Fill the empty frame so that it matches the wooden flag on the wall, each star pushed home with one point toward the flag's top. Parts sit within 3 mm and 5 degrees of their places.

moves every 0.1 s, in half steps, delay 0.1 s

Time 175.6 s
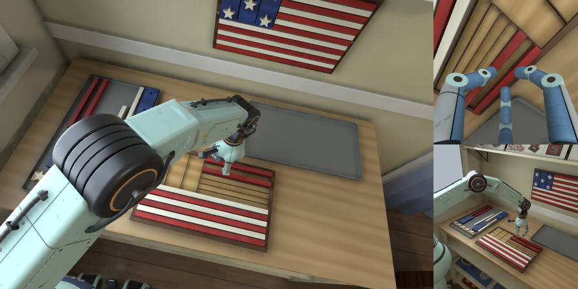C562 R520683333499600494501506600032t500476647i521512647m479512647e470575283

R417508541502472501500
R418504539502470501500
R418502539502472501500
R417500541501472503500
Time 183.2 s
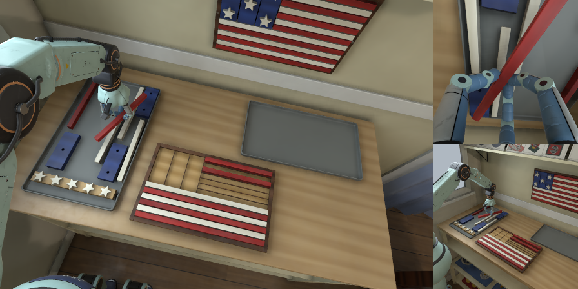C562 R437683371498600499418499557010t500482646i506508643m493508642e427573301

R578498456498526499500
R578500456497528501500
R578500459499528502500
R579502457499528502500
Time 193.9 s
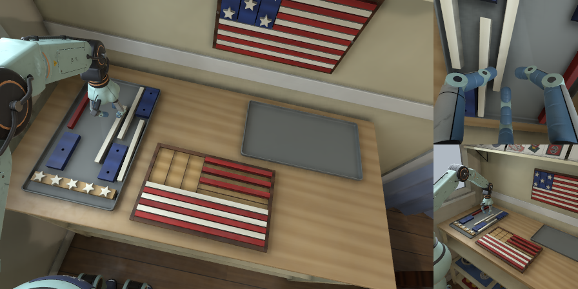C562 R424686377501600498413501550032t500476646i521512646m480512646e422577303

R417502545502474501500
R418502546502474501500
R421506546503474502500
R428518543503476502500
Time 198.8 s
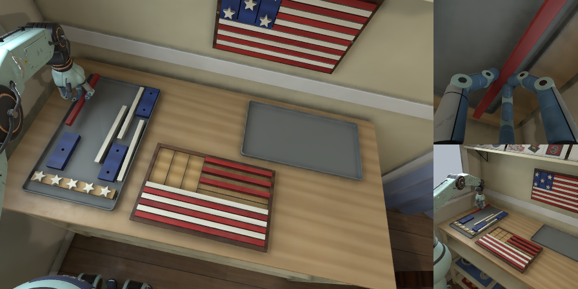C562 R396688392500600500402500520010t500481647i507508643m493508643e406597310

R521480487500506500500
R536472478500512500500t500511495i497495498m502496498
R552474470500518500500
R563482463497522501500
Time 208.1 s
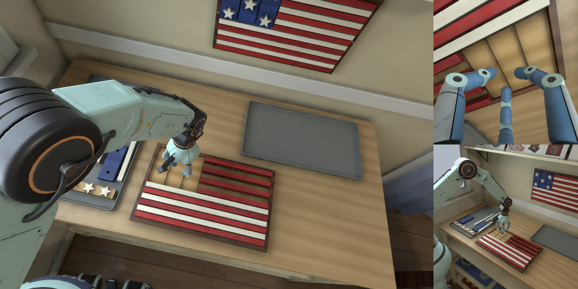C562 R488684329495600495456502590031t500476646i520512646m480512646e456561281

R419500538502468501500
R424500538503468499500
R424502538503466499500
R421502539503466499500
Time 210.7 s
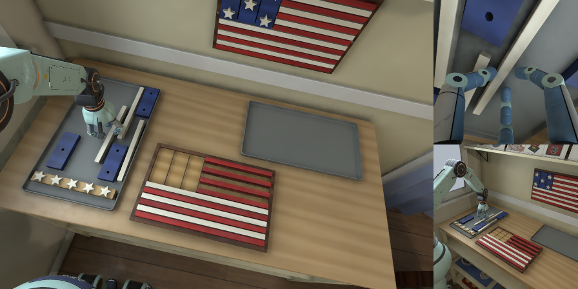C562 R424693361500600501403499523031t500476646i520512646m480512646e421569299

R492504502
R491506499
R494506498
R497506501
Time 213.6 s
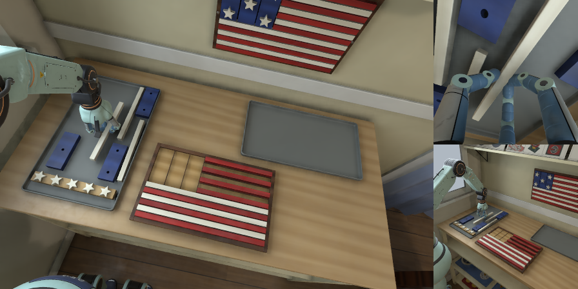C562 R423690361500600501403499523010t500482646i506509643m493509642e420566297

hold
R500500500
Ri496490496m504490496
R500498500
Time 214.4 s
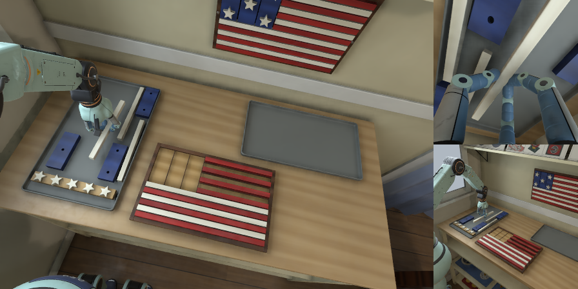C562 R425686360499600501403499524010t500482647i506508643m493508643e422564295

R538476482498512499500
R558476474497520501500
R572484469497528501500
R574494468497530501500
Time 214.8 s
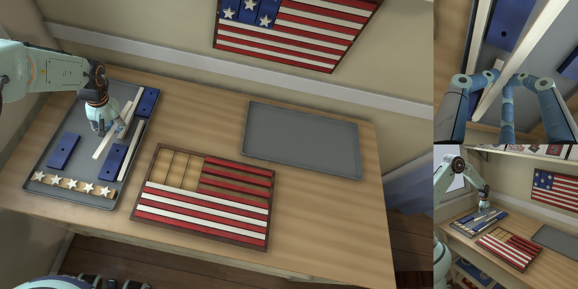C562 R433681356499600500406499533010t500482647i506508643m493508642e425560292

R573498470497530501500t500515493i497489496m504490496
R574500468494532501500
R574500468494532501500
R574502468497532501500
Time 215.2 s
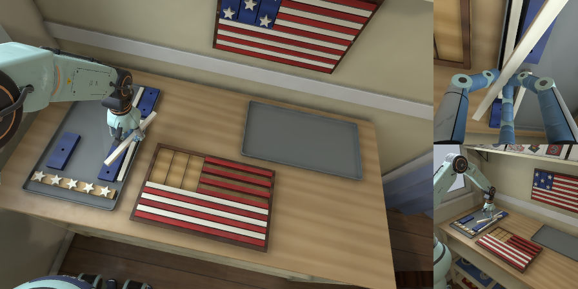C562 R451681348497600497418499557010t500481647i506508643m493508643e436559289

R573502467497532501500t500514493i494492495m506493495
R573502467497532501500
R573502467496530499500
R573502467496530499500
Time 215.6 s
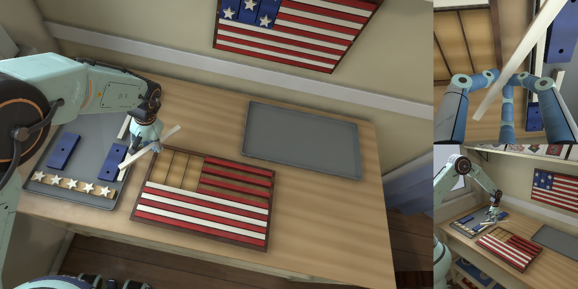C562 R465681342496600497432500574010t500482647i506508643m493508642e443558286

R573502467497532501500
R574500465497532501500
R576500466497532501500
R576498466497532501500
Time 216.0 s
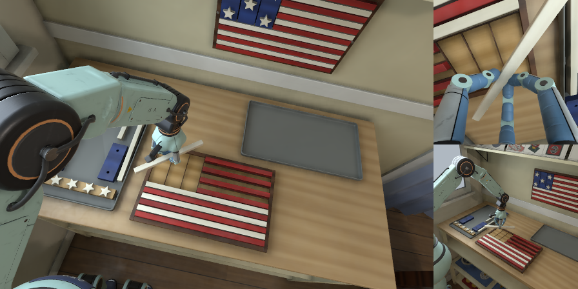C562 R484681333494600495454501589010t500482647i506508643m493508642e454560282

R576498466496530499500
R576500466496530499500
R576502466497532501500
R574504465497532501500
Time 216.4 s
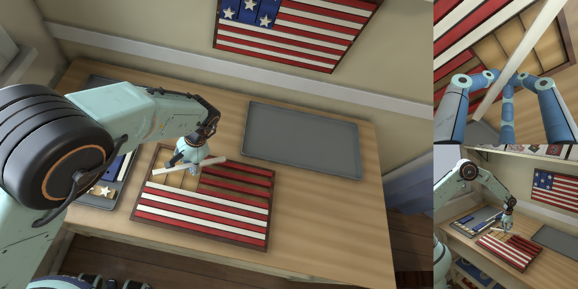C562 R498681327492600494474503596010t500482647i506508643m493508642e461562280

R577504465497532501500
R576500466497530501500
R576500466497530501500
R574502468497532501500
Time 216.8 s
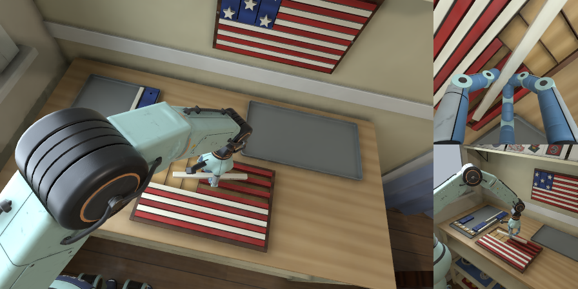C562 R517682318489599495501505600010t500482647i506508643m493508642e473568275

R569512469497528501500
R564518473497520501500
R543518483498510499500
R520514492
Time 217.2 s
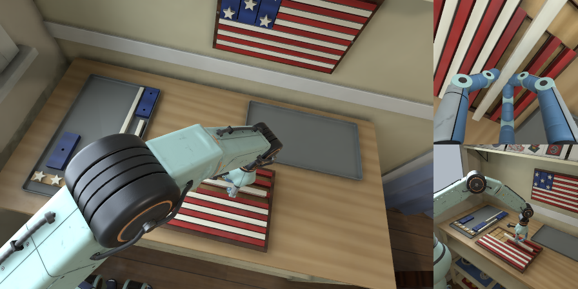C562 R531684312487599495519508598010t500482646i506508643m493508642e481575272

R505508496
hold
R500500500
hold
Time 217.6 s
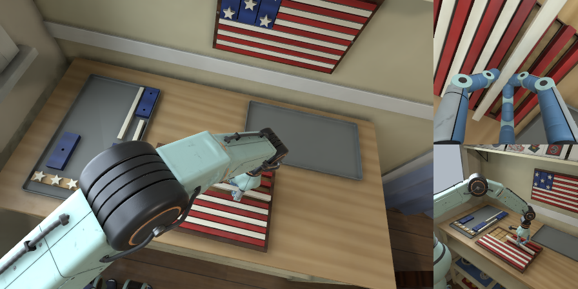C562 R533686311488599495519508598010t500482646i506508643m493508642e481576272

hold
R499500497499502502500
R501502496498502503500
R499508497
R500512500497500501500
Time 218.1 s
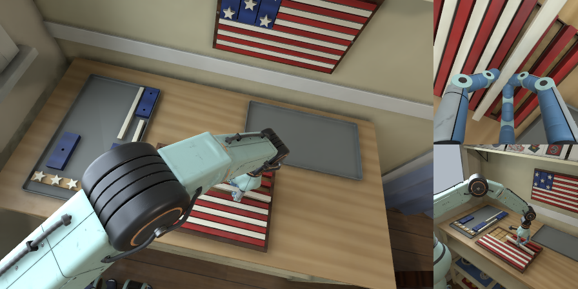C562 R533687310487599494520509598010t500482646i506508643m493508642e482577272

R500514500497500501500
R500514500
R500508500
hold
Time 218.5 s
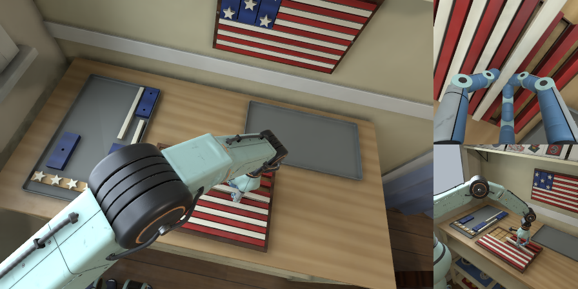C562 R533689310486599493520510597010t500482646i506508643m493508642e482579273

R500500500
hold
R500502500499500502500
R500504500
R500506500
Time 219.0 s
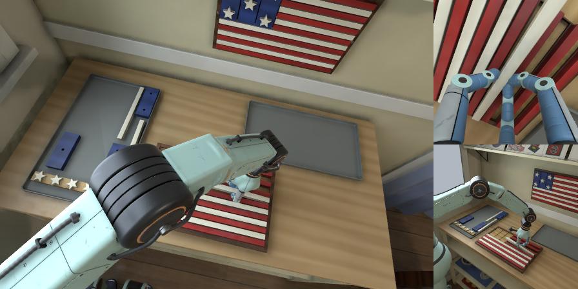C562 R533690310485599492520511597010t500482646i506508643m493508642e483580273

R501506498
R501504498
R500502500
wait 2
R501502498
hold
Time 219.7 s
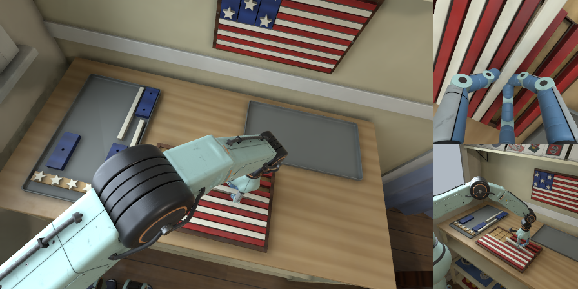C562 R533691310486599492520511597010t500482646i506508643m493508642e483581273

R504502498
Rt500515493i493491494m506492495
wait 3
Rm506491495
hold
R503502499503500499500
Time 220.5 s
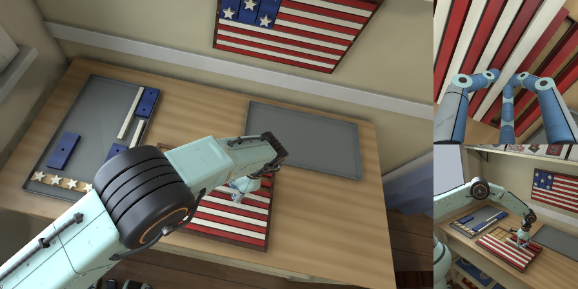C562 R533691310486599492520511597010t500482646i506508643m493509642e483581273

hold
hold
R502502501501502498500
hold
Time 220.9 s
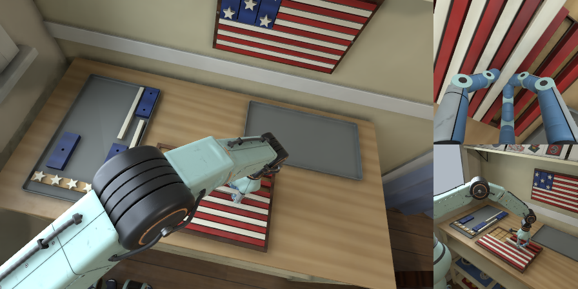C562 R533691310486599493521509597010t500482646i506508642m494509642e483580273

R503502499
hold
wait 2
Rt500508497i496495498m503495498
R503502502t500500501i499500500m501500500
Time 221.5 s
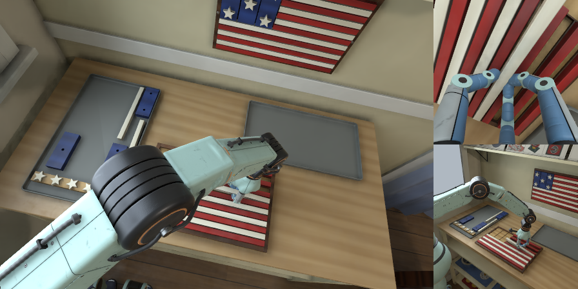C562 R533691310486599494521509597010t500482646i506508643m494509642e483580272

Rt500498500i502501500m498501500
Rt500496500i504502500m496502500
Rt500496499m496502500
Ri503501500
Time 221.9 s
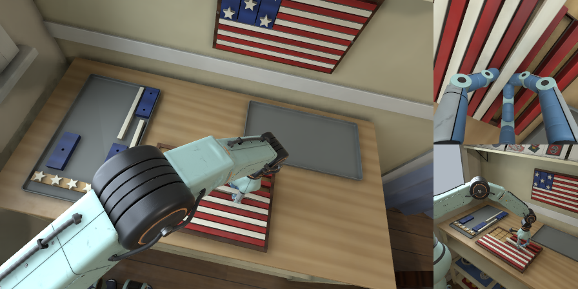C562 R534691310486599494521509597016t500479646i509510643m491510643e483580273

R500500500t500497500
Rt500497500
Rt500499500i502501500m498500500
R500498500i505501502m495500502
hold
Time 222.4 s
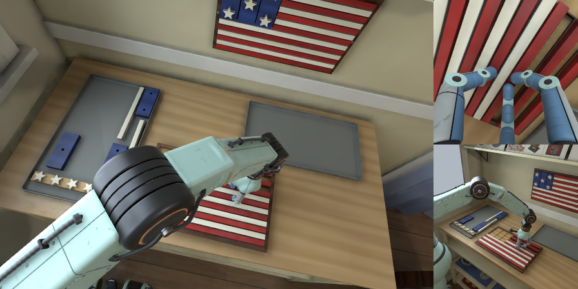C562 R534691310486599494521509597022t500476646i512511643m489511643e483580272

R500496500i506500503m494501503
Rm494501502
Ri503500501
hold
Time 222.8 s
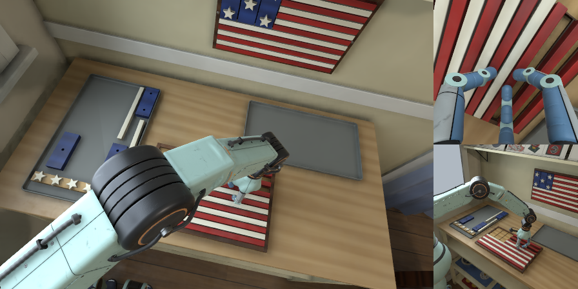C562 R534690310486599494521509597027t500476646i517511646m484511645e483580272

Rm497501501
hold
R497494501
R496484502m497501502
R486474510500496500500i501500500m499500501
R471470522502488501500
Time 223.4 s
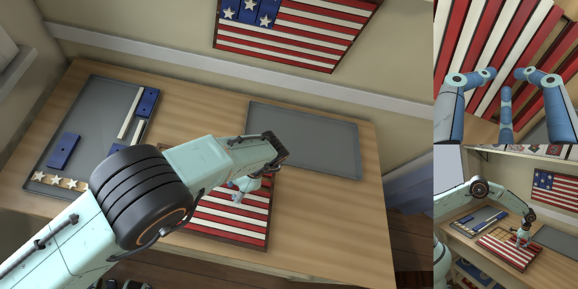C562 R533687311486599494520509597030t500476646i519512646m480512646e482577272

R454476536502478501500i502500501
R440488546503470499500
R433498554504468498500m499500500
R430500554504466498500
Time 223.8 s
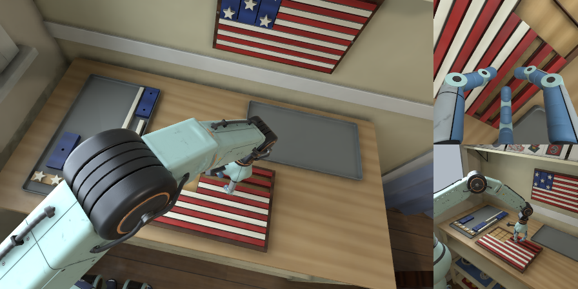C562 R524683318488599493506508600031t500476646i520512647m480512647e476573275

R428500553503466499500
R429500551503468499500
R428500553503466499500
R433500554504466501500
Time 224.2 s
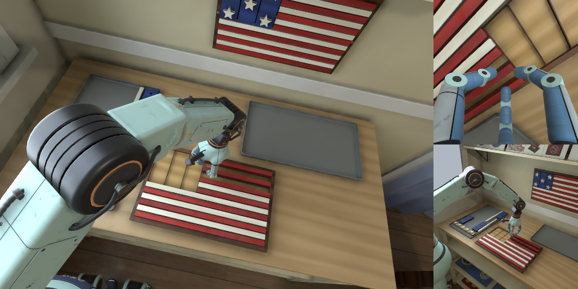C562 R508684329491599493480505598032t500476646i521512647m479512647e467570282

R433502554504466501500
R431502553503466499500
R431502550504468498500
R429502551506466499500
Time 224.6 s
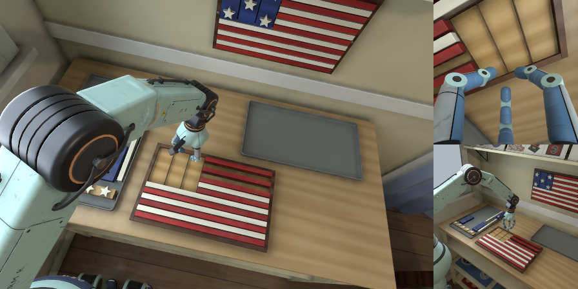C562 R492684343494600493453503588032t500476646i521512647m479512647e456570289

R432500551504466501500
R431502553503468499500
R428502553503466499500
R429502551504466501500
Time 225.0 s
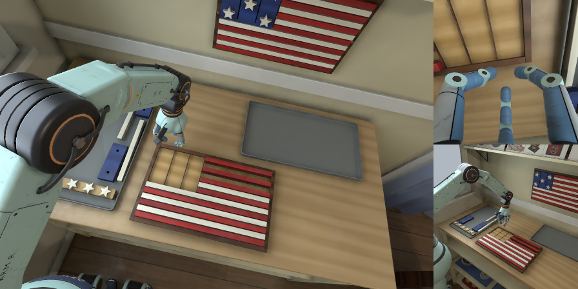C562 R476684354496600494432502573032t500476646i521512647m479512647e447572294

R429500551506468499500
R429500556504468498500
R429500556503466499500
R430500554504466501500
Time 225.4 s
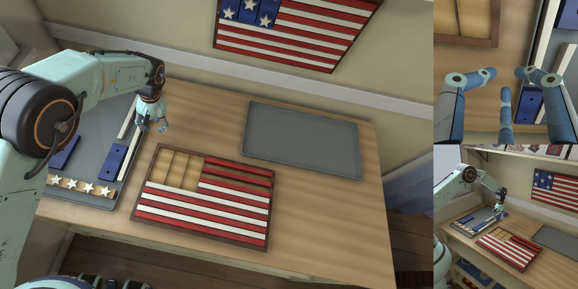C562 R461684366498600496416501554032t500476646i521512647m479512647e439575299

R431500553506468499500
R429504551504468498500
R432512551503470499500
R437528547504474501500
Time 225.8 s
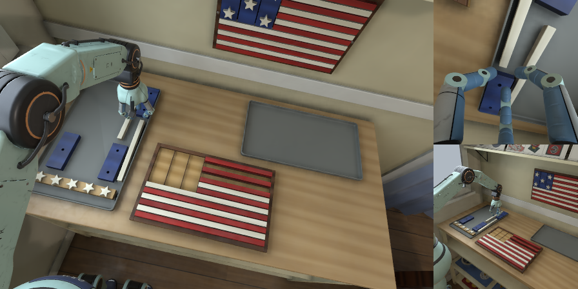C562 R445685378500600498405501531032t500476646i521512647m479512647e430582305

R454532536504482501500
R475522519
R492510509
hold
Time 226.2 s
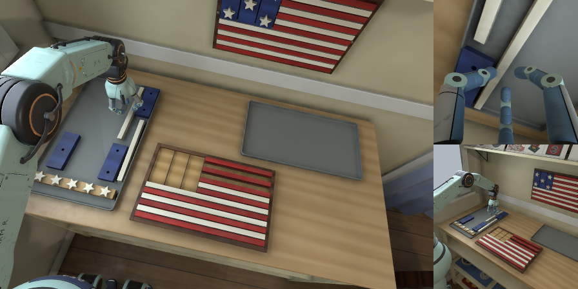C562 R437690385500600500402500520032t500476646i521512647m479512647e427589308

R500500500500500500500
hold
hold
R502506497
R502512497
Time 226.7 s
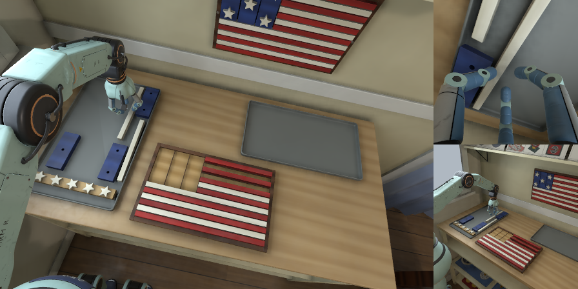C562 R437690385500600500402500520032t500476646i521512647m479512647e427589308

R502512497
R501508498
R497506501
R494504501t500500501
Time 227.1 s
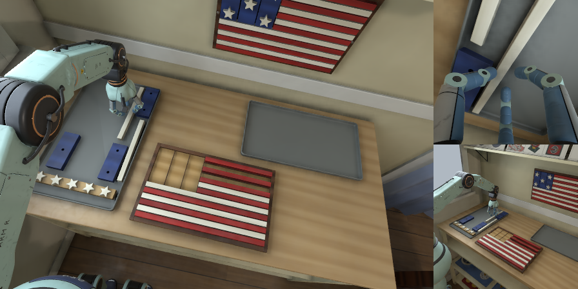C562 R437692384500600500402500520032t500476646i521512647m479512647e427589308

R493506500
R493506500
R492508502
R493508503
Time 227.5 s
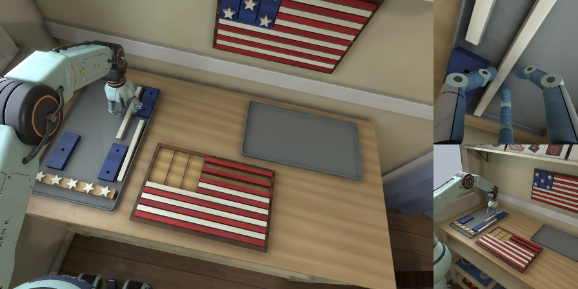C562 R435694384500600500402500520032t500476647i521512647m479512647e426590308

R493508503
R494506501
R496504499
hold
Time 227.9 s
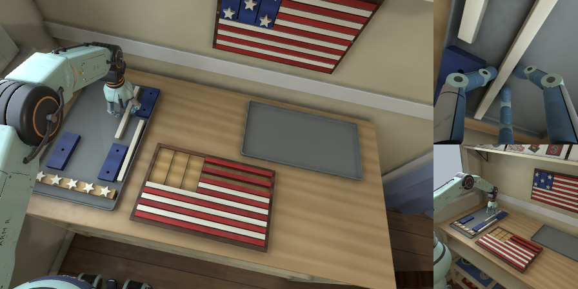C562 R434695385500600500402500520032t500476647i521512647m479512647e426591309

hold
hold
Rt500506500i495497500m504497500
R499498502
Rt500506500i495497500m505497500
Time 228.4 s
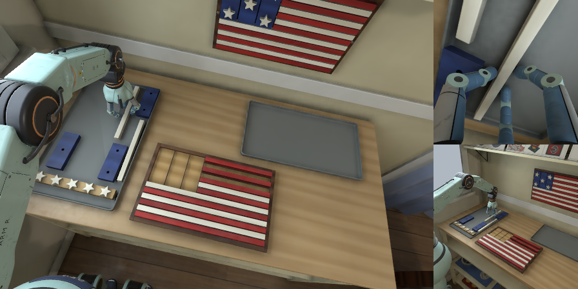C562 R434695385500600500402500520027t500479647i519511647m481511647e426591309

Rt500502499i498499499m502499499
Rt500508496i491495495m508495496
Rt500513493i485490491m514491492
Rt500516492i483488489m516489490
